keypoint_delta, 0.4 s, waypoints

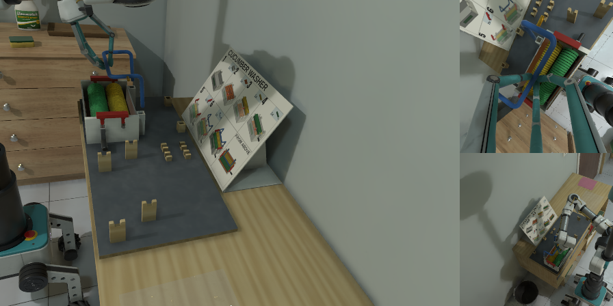R -310 434 1000, 41 91 8, -85 42 -33, 2, tips 0 -15 198, 3 2 198, -3 1 198. Base. Camera 635, 9 57 82, 99 -16 0

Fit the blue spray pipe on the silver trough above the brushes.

R504502503496503492488505488t500510497i488493495m513494494 B500500500
